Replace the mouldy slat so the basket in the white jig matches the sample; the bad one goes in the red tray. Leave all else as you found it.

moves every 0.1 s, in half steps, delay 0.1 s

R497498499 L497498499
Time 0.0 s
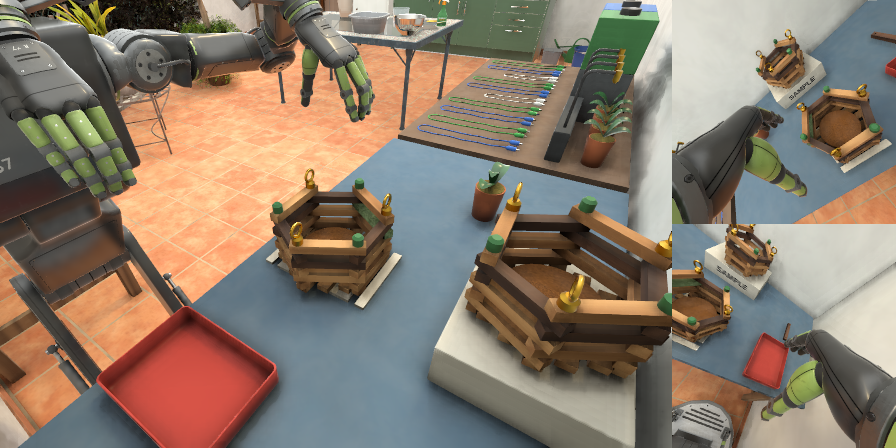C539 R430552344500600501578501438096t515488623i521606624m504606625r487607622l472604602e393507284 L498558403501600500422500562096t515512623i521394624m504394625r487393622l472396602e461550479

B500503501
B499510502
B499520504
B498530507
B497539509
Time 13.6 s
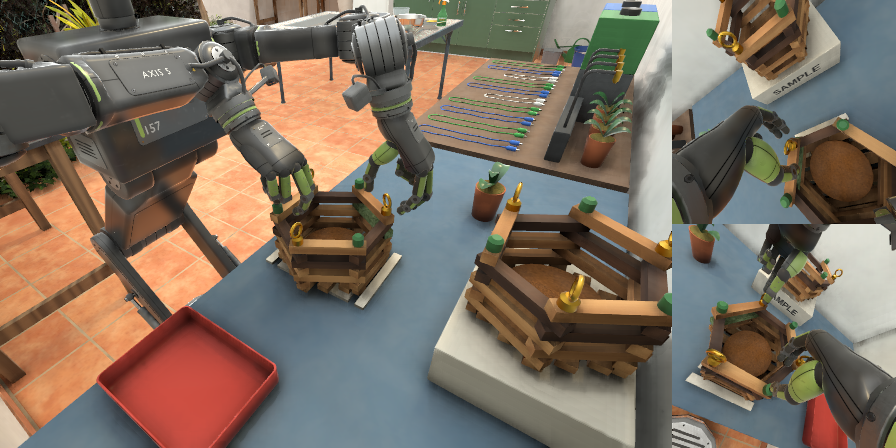C539 R480586371500600501584501446034t515522625i524571626m506572625r490540566l479539560e420528318 L522585371473594521425465557050t515486624i524421626m506421625r490460566l478461559e513541452

L492498497498616501500
L491498499497614499500
L492498501497616499500t500495500i500505500m500505500e498512484
L492498501500616500500e493504477
L493498503500616500500t500495500i500506500m500505500
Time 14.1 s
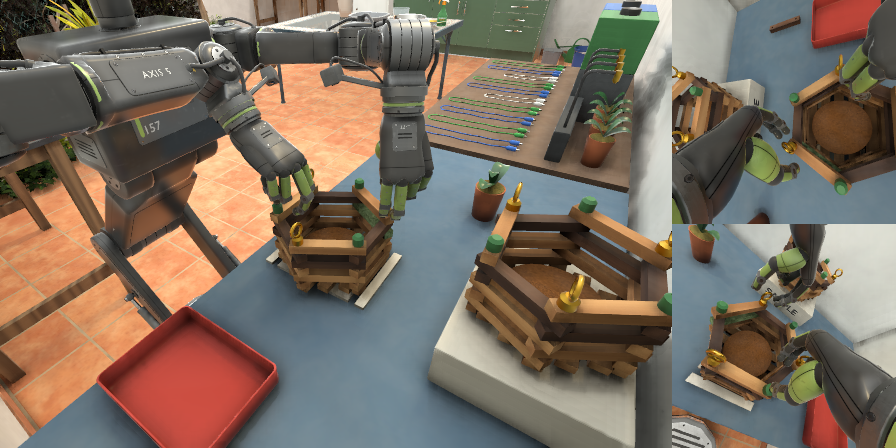C539 R480586371500600501584501446034t515522624i524571626m506572625r490540566l479539560e420528318 L521585371506594534517466592043t515483624i524425626m506424625r490460566l478461559e512544449

L493498505499616498500t500496500i500506499m500505500
L494500507498612501500t500496500i500506500m500505500
L496498506500594500500i500505500m500505500
Rt502497500 L498498505500572500500t500497500i500504500m500505500
L499498503500538500500t500496500i500506500m500505500
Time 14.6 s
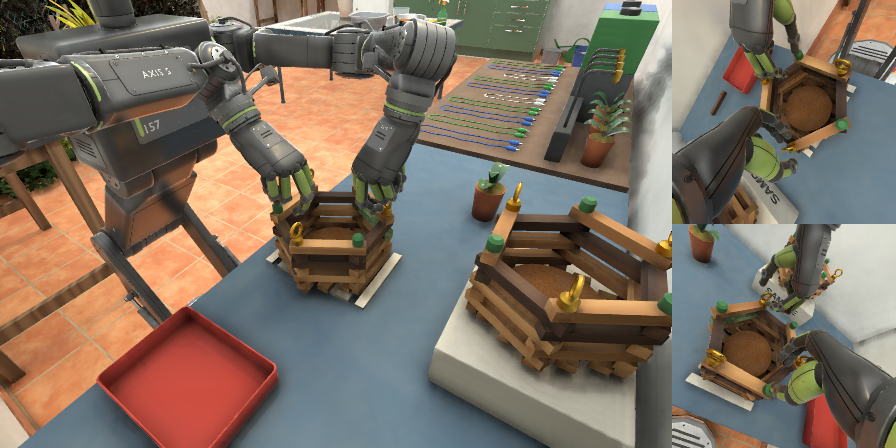C539 R480586370500600501584501446034t515522624i524571626m506572625r490540566l479539560e420528318 L521585372531594515585466541030t515478624i524433625m506432625r490460566l478461559e509546441

L499498503500512500500t500496500i500505500m500505500
Lt500496500i500505500m500505500
Lt500496500i500506500m500505500
Lt500496500i500505500m500505500
Lt500496500i500506500m500505500
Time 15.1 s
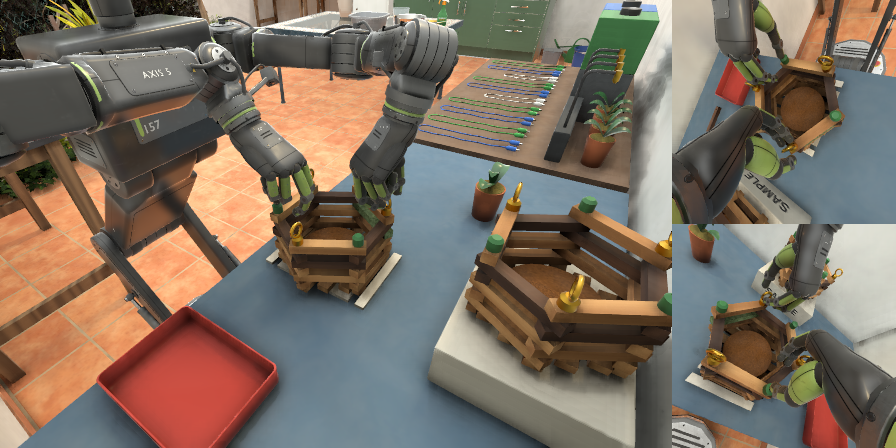C539 R480586371500600501584501446034t515522624i524571626m506572625r490540566l479539560e420528318 L521585372531594513587466536016t515472624i524442626m506440625r490460566l478461559e509546440

Rt502498502 Lt500496500i500506500m500505500
Lt500496500i500506500m500505500
Lt500495500i499501499m500505500
Rt502497501 L501500502t500495500i499500499m500500499
Lt499495500m500499499
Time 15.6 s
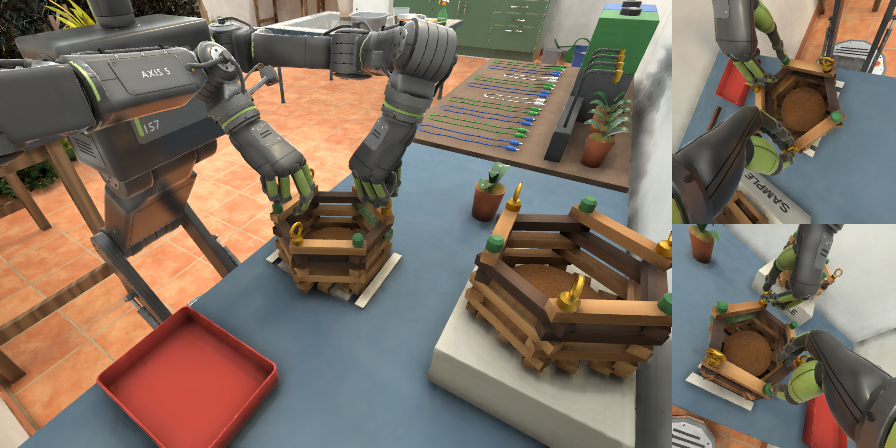C539 R480586371500600501584501446033t515523625i524571626m506572625r490540566l479539560e420528318 L521585372531594513587466537005t516465624i524445626m507445626r490460566l478461559e509546440

Lt500499500i500502500m500503499
Lt501491497i499507498m499508498r500500499l501500499
Lt502482493i497512495m499512495r500500497l501500497
L501498502500486500500t502478491i497513495m499513494
Rt501496500 L502498499500460500500t502480492i498511495m499511494r500500497l501500497e505492513
L504498498499430498500t502482493i498509496r500500497
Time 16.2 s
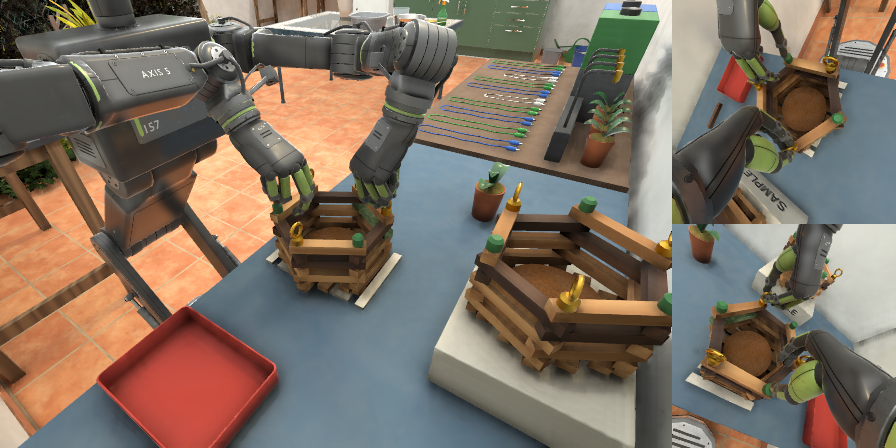C539 R480586370500600501584501446034t515523625i524571626m506572625r490540566l479539560e420528318 L521585371529594518581466548001t515463624i524448625m508446625r490460563l479461556e509545442

L506498498501402497500m498510495l500500498
L508498499500386500500t502483493i498508497m498509495r500500497l500500498
L511498500500384500500l500500498
L510498503500384500500m499509496r500499497l500499498e509486529
L510498503502382499500t502484494l500499498e505480524
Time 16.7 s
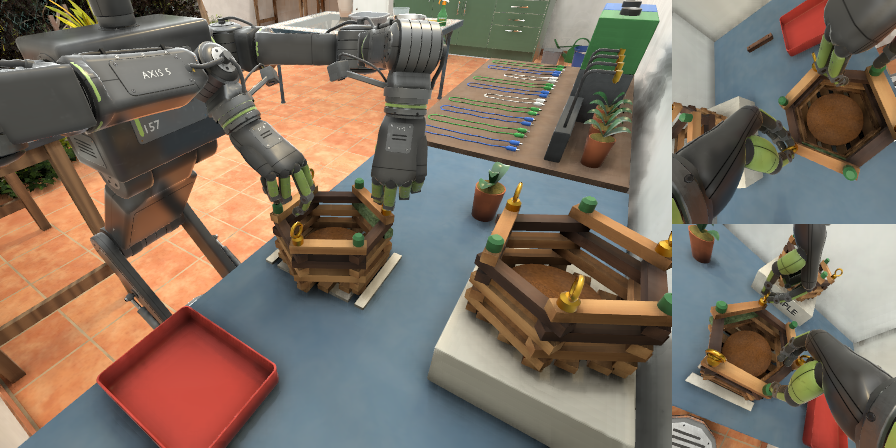C539 R480586371500600501584501446034t515522624i524571626m506572625r490540566l479539560e420528318 L522585371500594534502466594002t515464624i524447625m506446625r490460558l479460553e512544450

Rt501497501 L509498505502382499500e502480516
L507498508501382497500i497507497r500499499l500499499
L506498509502384499500
L505498511502384499500
L503498512502384499500i499508497r499499499
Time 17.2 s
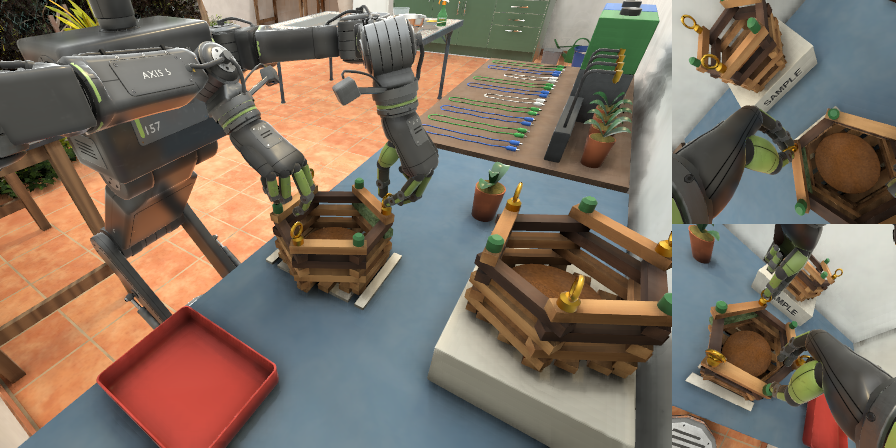C539 R480586371500600501584501446034t515522624i524571626m506572625r490540566l479539560e420528318 L523585371470594515417466543002t515463624i523447625m507446626r490458557l478459551e512540452

L500498511502384499500e491490473
L498498512502396499500r500499499e491490471
L497498510501416502500e492494475
L496498506501446502500t501492498i499504499m499504498
L497498503500476500500t499500500i499500500m500500501
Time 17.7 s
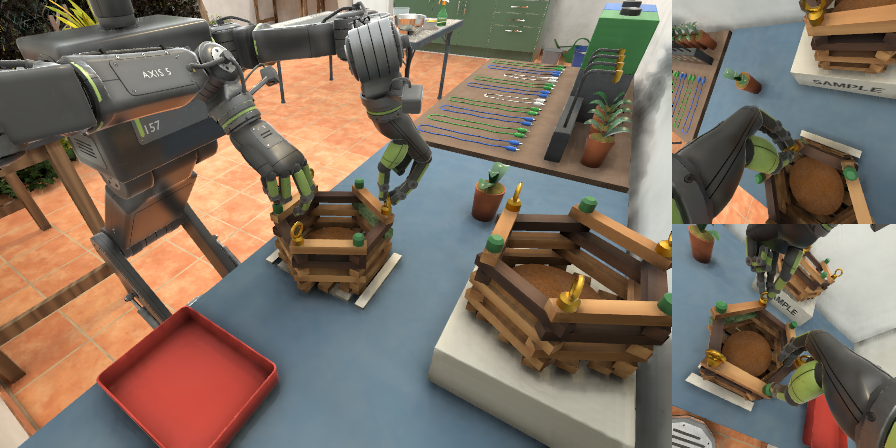C539 R480586371500600501584501445034t515522624i524571626m506572625r490540566l479539560e420528318 L523585372469594487413466465002t516464624i524447625m507446626r490457556l478459551e511538446

Lt500502500i500498500m500498500r499500500
Lt500503500i500495500m500496500
Rt501497501 Lt500509500i501486500m500487499r500501502l500501502
Lt500521500i500478500m500475499r501503503l501503503
Lt500517500i500480500m500480500r500502506l501501505
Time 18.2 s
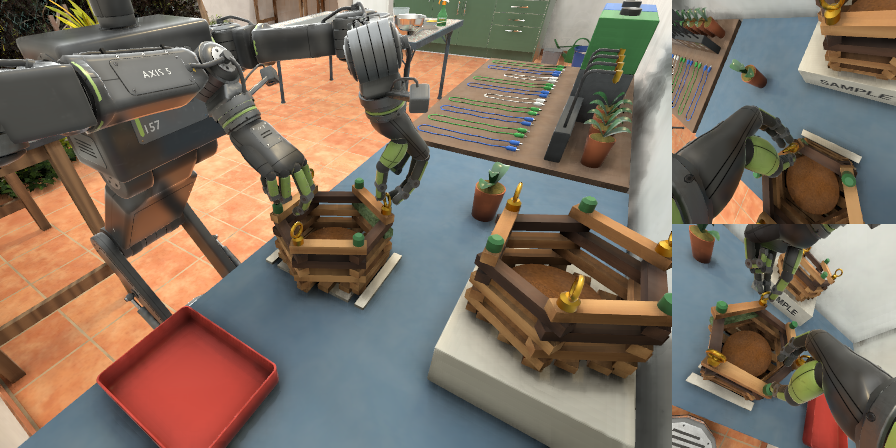C539 R480586371500600501584501446034t515523624i524571626m506572625r490540566l479539560e420528318 L522585372469594486413466463028t515475625i524433626m507431626r490459558l478460553e511538446

Lm500489500r500501504l500500503
Lm500498500r500500503l500500502
Lr500500502l500500502
Rt502497501 Lr500500502
Lr500500502
L498500501500514500500r500500502l500500502
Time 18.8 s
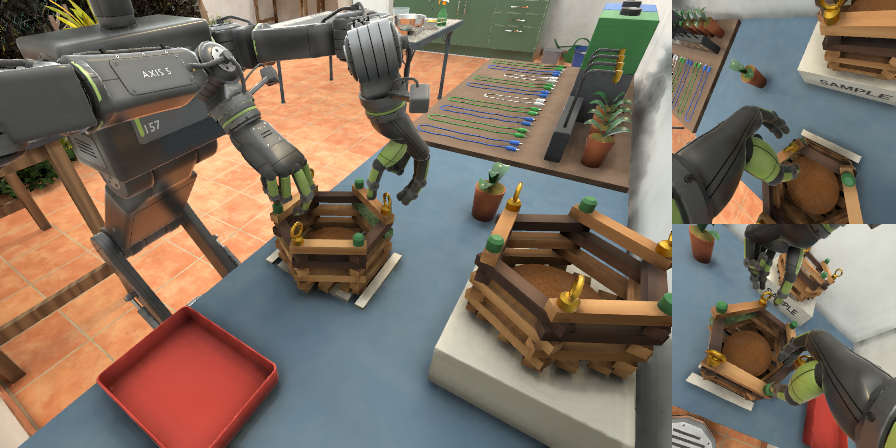C539 R480586371500600501584501446034t515523625i524571626m506572625r490540566l479539560e420528318 L523585372469594486413466463050t515486624i524421625m507421625r490460564l478461558e511538446

L499500498500540500500r500500502
L498498496500570500500l501500501
L498498494500596500500
L498498494500610500500e507504523
Rt502496500 L496498495498616501500
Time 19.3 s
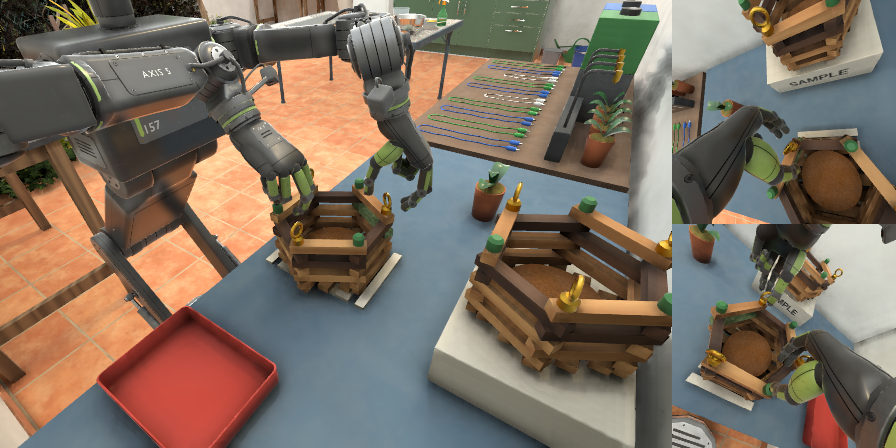C539 R480586371500600501584501446034t515523625i524571626m506572625r490540566l479539560e420528318 L522585372467594511411466529050t515486624i524421625m507421625r490460566l479461559e512539451

L494498496498616501500
L494500496500614500500e502514506
L493498499499616498500
L491498499497616499500
L492498501498616501500t500495500i500505500m500505500
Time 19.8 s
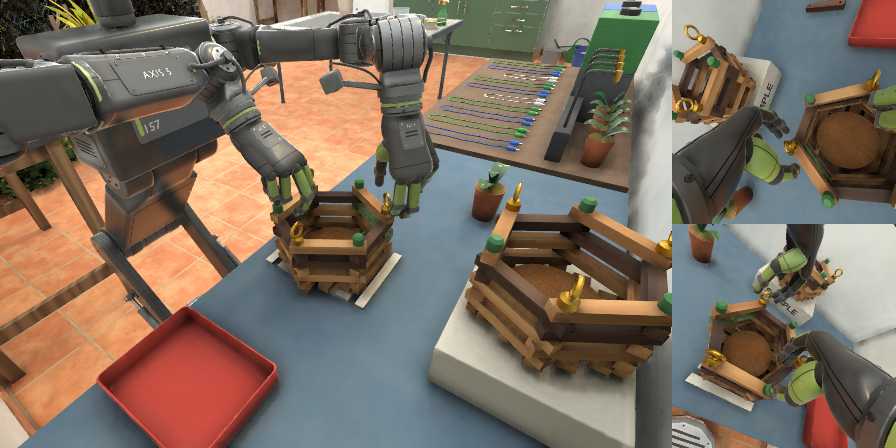C539 R480586371500600501584501445035t515522624i524571626m506572625r490540566l479539560e420528318 L522585371495594534486466593050t515486624i524421625m507421625r490460566l479461559e513544451

L493498503500616500500e491508473
L493498503500616500500t500495500i500505500m500505500e488502470
Rt502497502 L493496505500616500500t500496500i500505500m500505500e486502460
L495498504498604501500t500496500i500506500m500505500e486504465
L496500506498582501500t500496500i500506500m500505500
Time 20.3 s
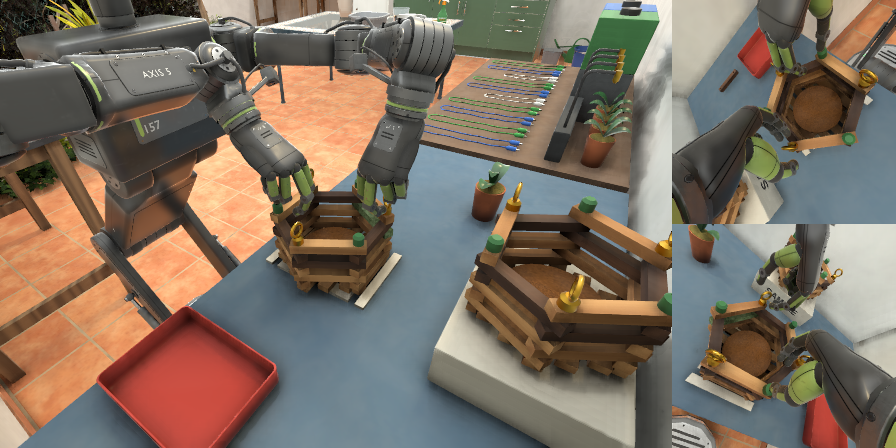C539 R480586371500600501584500446034t515522625i524571626m506572625r490540566l479539560e420528318 L521585371527594521575466557035t515479625i524429626m507429625r490460566l479461559e510545443

Rt502498501 L498498505499554498500t500496500i500506500m500505500
L499496503499524498500t500495500i500506500m500505500
Lt500495500i500506500m500506500
Rt501497500 Lt499495500i500506500m500506500
Lt499495500i500506500m500506500
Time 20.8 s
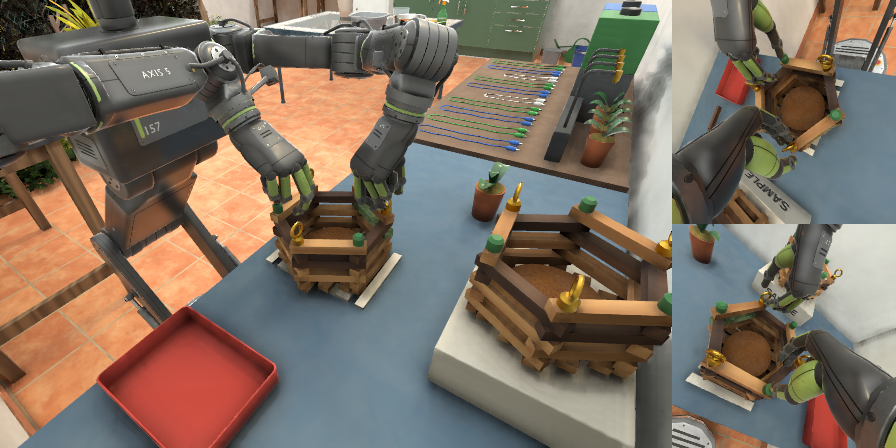C539 R480586371500600501584500446034t515523625i524571626m506572625r490540566l479539560e420528318 L521585372532594513587466537019t515472625i524439626m507437626r490460566l479461559e509545441

Lt500495500i500506500m500506500
Lt500495500i500506500m500506500
Lt500495500i500506500m500506500
Lt500495500i500501499m500501499
Lt500494500i499500499
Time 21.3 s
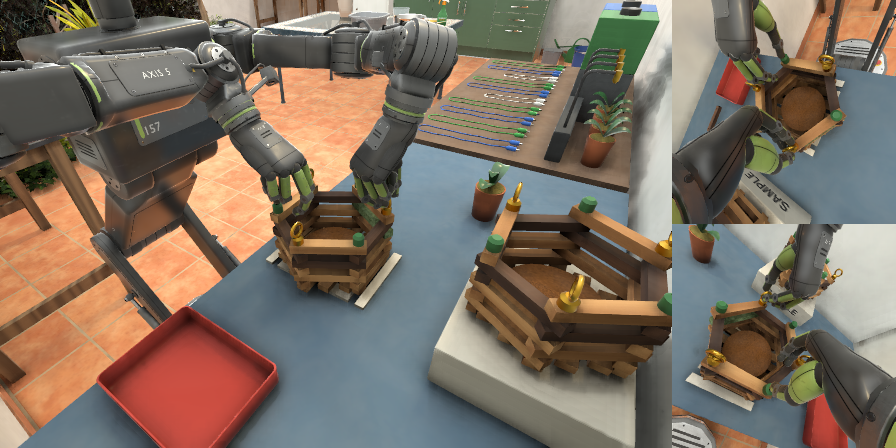C539 R480586371500600501584500446034t515523624i524571626m506572625r490540566l479539560e420529318 L521585372531594513586466537005t515465625i524445626m507444626r490460566l479461559e509545441

Lt500498499i499503499m499503499
Lt501494497i499508498m499507498r500500499
Lt501488495i498511497m499510496r500500497l500500497
L501500502500486500500t502483494i497512496m499511495
L503498501500460500500i497510496r500500497
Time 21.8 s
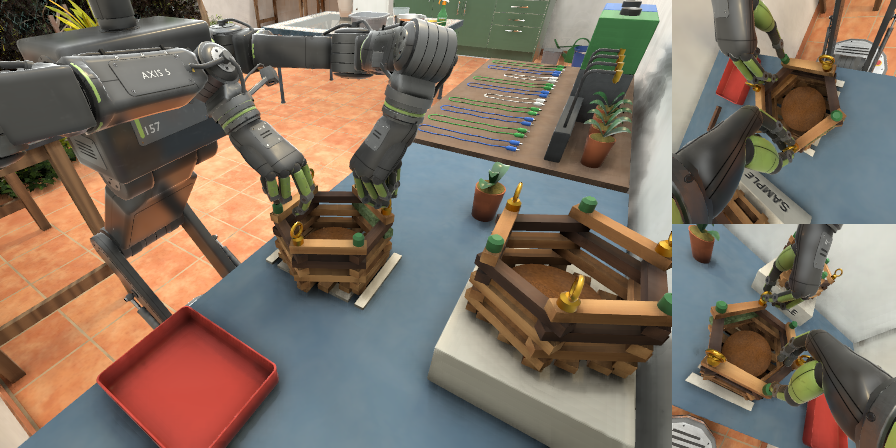C539 R480586371500600501584500446034t515522624i524571626m506572625r490540566l479539560e420529318 L521585371531594514585466540002t515464624i524448626m506445625r490460563l479460557e509545441

L506498500502430499500r500500497l501499498e508494520
L508498499502402499500l501499498
L509498501500388500500r500500497l500499498
L510498503500382500500
L510498504502382499500r500499497l500500498e508486531
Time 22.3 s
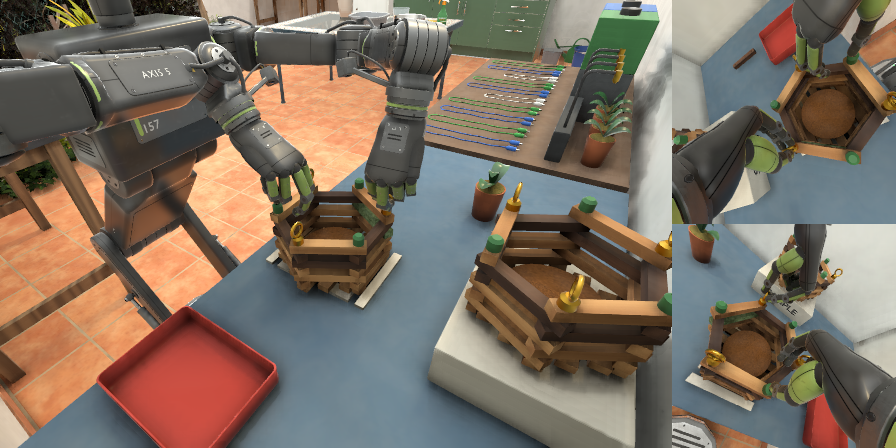C539 R480586370500600501584501445034t515522624i524571626m506572625r490540566l479539560e420528318 L522585371507594533522466591002t514463624i524447626m506445626r490460559l479459554e512545449

Rt500498501 L509498507502382499500e506480526
L508498510501384497500l500499498e504484520
L506498510502382499500e501484513
L505500513502382499500t502484494r499499499e498482501
L503500514502384499500e496484491
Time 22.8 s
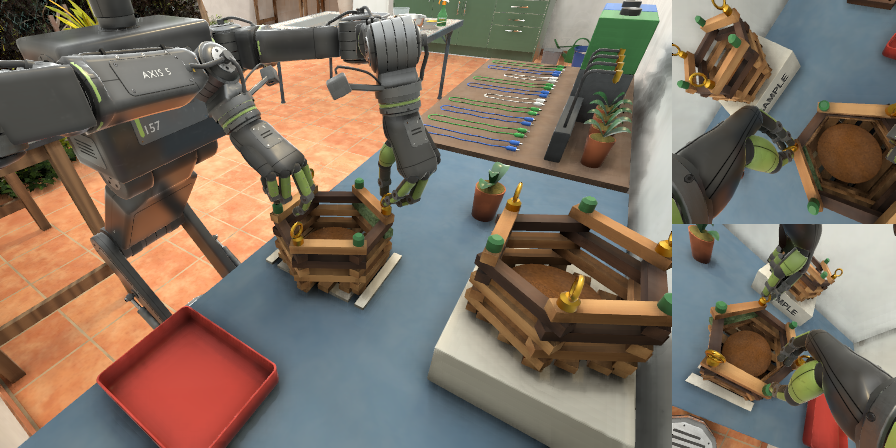C539 R480586371500600501584501446034t515522625i524571626m506572625r490540566l479539560e420528318 L523585372474594521428466561002t515463624i524447626m506445626r490459557l478458552e513540453

L502498514502382499500e494486479
L499498513503382501500r500498499l500500499e491492473
L496500512503394501500e491496471
L496498510503416501500
L497498508503446501500t500491497i499505498m500505498r500501500
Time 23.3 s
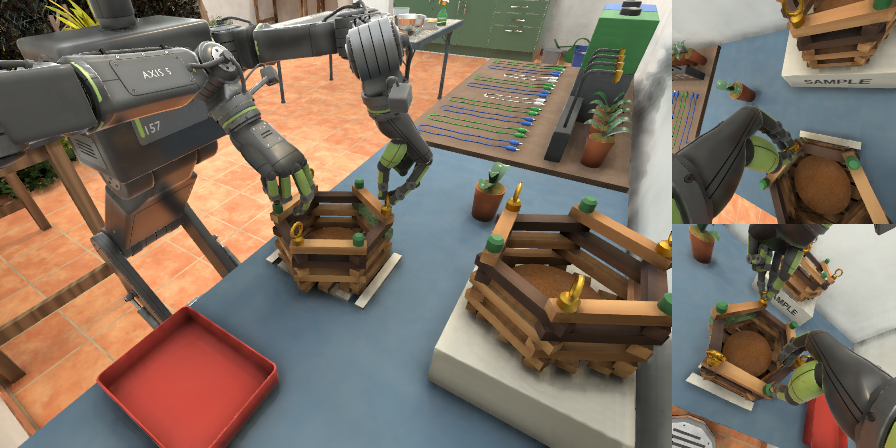C539 R480586371500600501584501446034t515522625i524571626m506572625r490540566l479539560e420528318 L523585373467594490410466473002t516463624i524448626m506445626r490457556l478458551e511538448

L498498505502476499500t500499500i500499500m500499500l500500501
Lt500502500i500497500m500497500
Lt500503500i500495500m500496500
Lt500509499i500487500m500489500r500501502l500500501
L498500501t500521499i500478500m500479499r500503503l501503503
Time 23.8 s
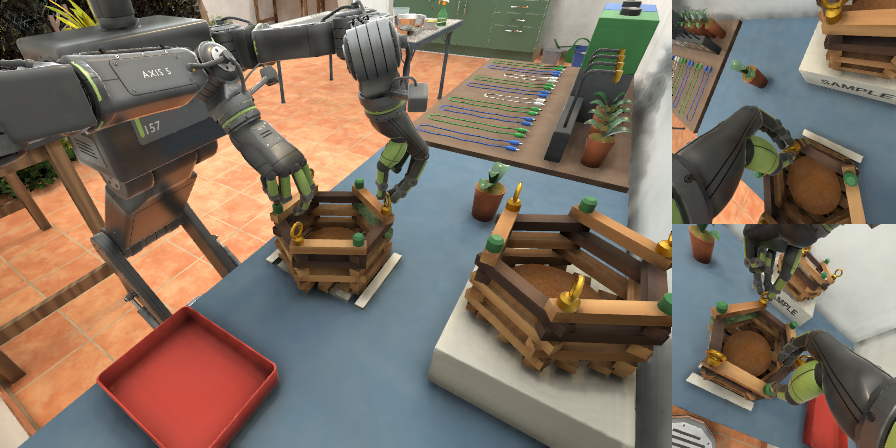C539 R480586371500600501584500446034t515523625i524571626m506572625r490540566l479539560e420528318 L522584373469594487413466463013t515468624i524442625m506439626r490458557l478458552e511538447

Rt501497500 Lt500518500i500479500m500481500r500501506l501501503
Ll501502504
Lt500503500r500501503l501502503
Lr500500502l501501503
Lr500500502
Lr500500502
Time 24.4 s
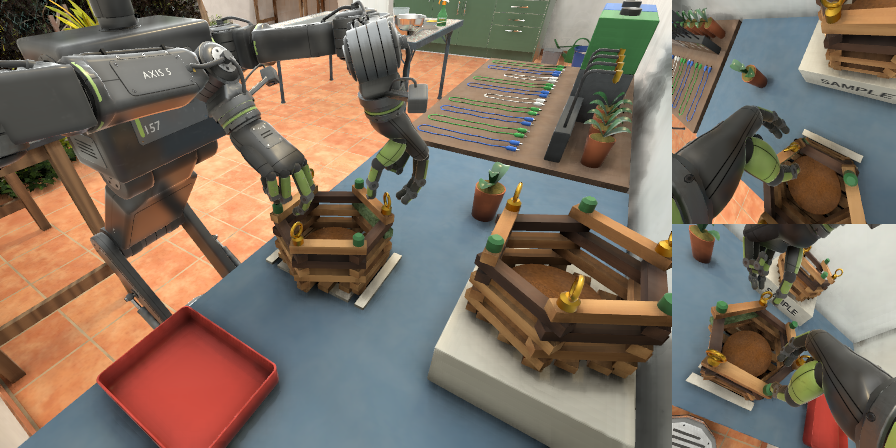C539 R480586371500600501584501446034t515522624i524571626m506572625r490540566l479539560e420528318 L522585373469594487413466463050t515486624i524421625m506420626r490460564l479461558e511538447

L500498500500514500500r500500502l500500501
Rt502498501 L500498496500540500500l500500501
L500500494498570501500l500500501
L498500494498596501500e509502527
L498498494500610500500
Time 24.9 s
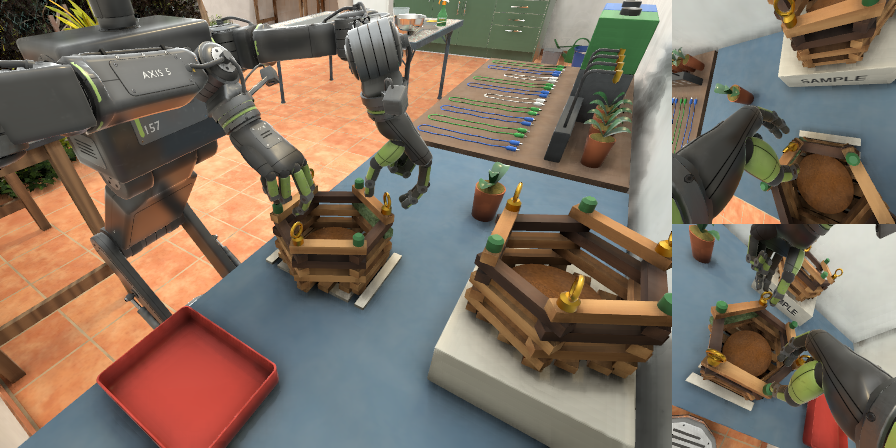C539 R480586371500600501584501446034t515523624i524571626m506572625r490540566l479539560e420528318 L522585372466594504407466510050t515486624i524421625m506420626r490460566l479461559e512538450

L496496495500614500500
L494498496498616501500
L494498496498616501500e503512507
L493498499500616500500
L493498499497616499500
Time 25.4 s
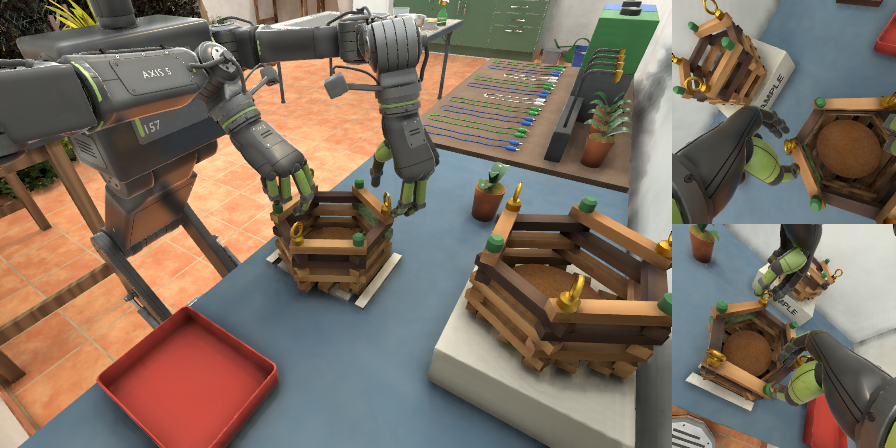C539 R480586371500600501584501446034t515522624i524571626m506572625r490540566l479539560e420528318 L522585372488594533467465588050t515486624i524421625m506420626r490460566l479461559e513542452

Rt502499501 L492500501497616499500t500495500i500505500m500505500
L493498503499614498500
L493498503500616500500t500495500i500505500m500506500e488506466
L493498505500616500500t499496500i500505500m500506500e487500462
L495498504500604500500i500505500m500506500e486496465
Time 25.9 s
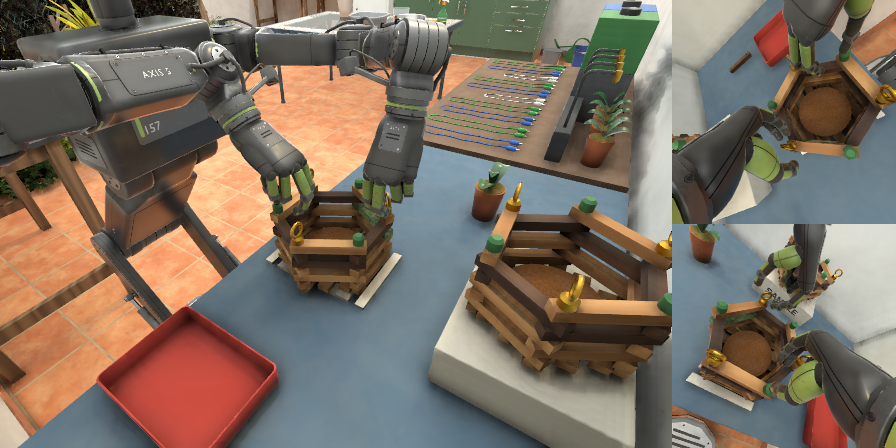C539 R480586371500600501584501446034t515523624i524571626m506572625r490540566l479539560e420529318 L522585372523594525563466570038t515480624i524427625m506428626r490460566l479461559e511545445

L495498504500584500500t500497500i500505500m500506500
Rt501498501 L498500505500554500500t500496500i500505500m500506500
L499498503500524500500t500496500i500505500m500506500
Lt500496500i500505500m500506500
Lt500496500i500505500m500506500
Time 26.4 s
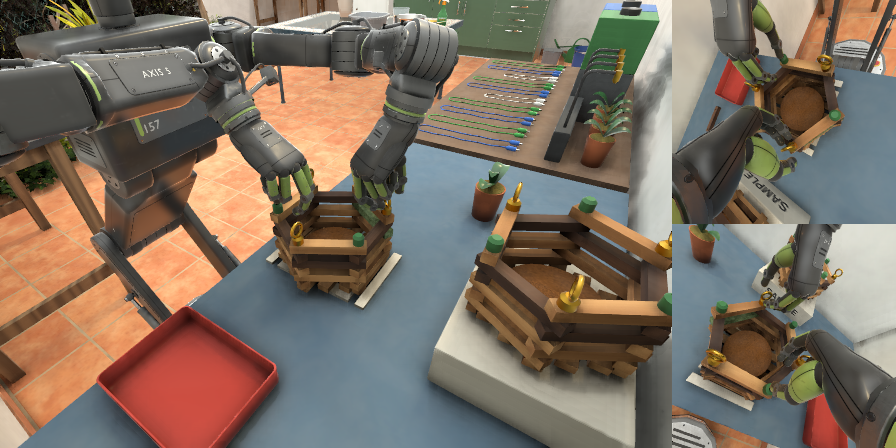C539 R480586371500600501584501446034t515523625i524571626m506572625r490540566l479539560e420528318 L521585372531594513587466536023t515475624i524435625m506437626r490460566l479461559e509544441

Lt500496500i500505500m500506500
Lt500496500i500505500m500506499
Lt500496500i500506500m500501499
Rt501497500 Lt500495500i500506500
Lt500495500i500506500
